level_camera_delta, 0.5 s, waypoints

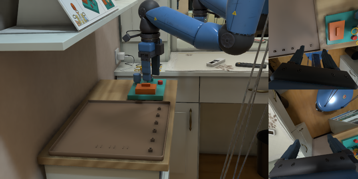R 295 324 1494, 0 100 0, -35 0 -94, 94. L 46 347 1096, 0 100 0, 49 0 87, 60. Base. Camera 481, -2 34 94, 100 5 0

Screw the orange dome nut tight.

R500500501 L500511482499500500500 B500500500
